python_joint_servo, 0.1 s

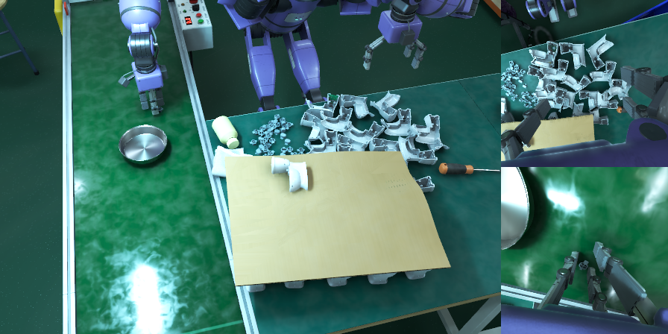R joints 103 142 -92 115 -71 64 77, 337 -575 24, 0 0 -100, -100 -10 0, 25. L joints 131 69 -52 104 -71 115 -109, 558 125 251, 0 0 -100, 0 100 0, 128. Torso joints 216. Camera 1582 -552 1185, -61 16 -78, 23 97 1
right.servo_j([1.793, 2.483, -1.613, 2.002, -1.240, 1.118, 1.338])
right.gripper.move(0.025)
left.servo_j([2.280, 1.212, -0.915, 1.815, -1.240, 2.013, -1.910])
left.gripper.move(0.128)
torso.move(0.216)

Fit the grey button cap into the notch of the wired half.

right.servo_j([1.790, 2.486, -1.615, 2.012, -1.243, 1.111, 1.345])
